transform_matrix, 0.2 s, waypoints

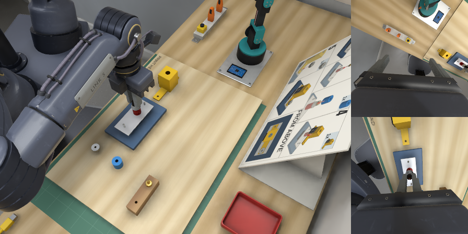R 405 -118 861, 0 0 -100, 90 -43 0, 13. L 512 253 1021, 0 0 -100, 0 -100 0, 110. Base. Camera 604 -531 1459, -12 53 -84, 98 19 -2
right matrix: 0.430 0.903 -0.002 0.405 0.903 -0.430 0.001 -0.118 0.000 -0.002 -1.000 0.861; gripper: 0.013
left matrix: 1.000 0.000 -0.002 0.512 0.000 -1.000 0.000 0.253 -0.002 0.000 -1.000 1.021; gripper: 0.110
base: 0.000 0.000 0.000

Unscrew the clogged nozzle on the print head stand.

right matrix: 0.435 0.901 -0.003 0.406 0.901 -0.435 -0.002 -0.119 -0.003 -0.002 -1.000 0.861; gripper: 0.027
left matrix: 1.000 0.000 -0.001 0.512 0.000 -1.000 0.000 0.253 -0.001 0.000 -1.000 1.021
